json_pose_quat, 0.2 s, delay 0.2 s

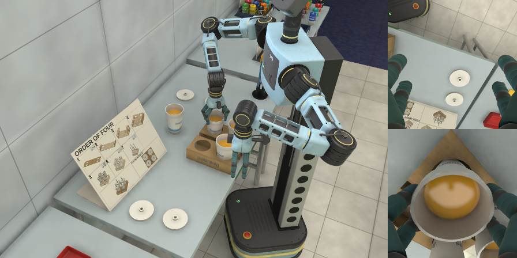R 314 -89 133, -3 4 -100, -98 -18 2, 69, tips 19 -42 130, 19 43 131, -19 42 131, -19 -43 131. L 319 399 335, 0 0 -100, 25 97 0, 104, tips 19 60 131, 19 -60 131, -19 -60 131, -19 60 131. Base. Camera 602 1322 1325, -10 -74 -66, -99 13 0
{"right": {"position": [0.314, -0.089, 0.133], "rotation": [0.008, -0.769, 0.639, 0.023], "gripper": 0.069, "thumb": [0.019, -0.042, 0.130], "index": [0.019, 0.043, 0.131], "middle": [-0.019, 0.042, 0.131], "ring": [-0.019, -0.043, 0.131]}, "left": {"position": [0.319, 0.399, 0.335], "rotation": [0.001, 0.128, 0.992, -0.001], "gripper": 0.104, "thumb": [0.019, 0.060, 0.131], "index": [0.019, -0.060, 0.131], "middle": [-0.019, -0.060, 0.131], "ring": [-0.019, 0.060, 0.131]}, "base": [0.000, 0.000, 0.000]}

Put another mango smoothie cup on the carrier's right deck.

{"right": {"position": [0.314, -0.089, 0.131], "gripper": 0.054, "thumb": [0.019, -0.037, 0.130], "index": [0.019, 0.037, 0.131], "middle": [-0.019, 0.036, 0.131], "ring": [-0.019, -0.037, 0.131]}}
